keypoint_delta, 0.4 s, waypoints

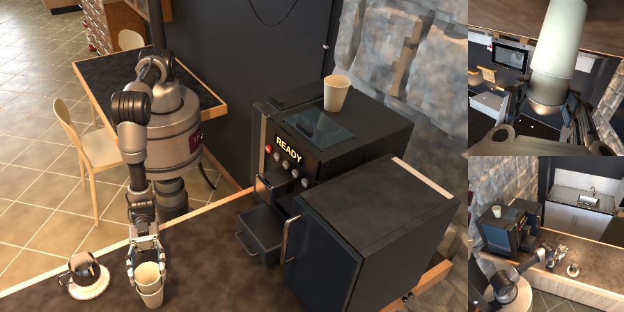R -242 892 598, 23 0 -97, 97 0 23, 67. Camera 1027, 0 63 78, 100 1 0

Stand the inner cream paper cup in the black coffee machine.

R500500500510500502490500498
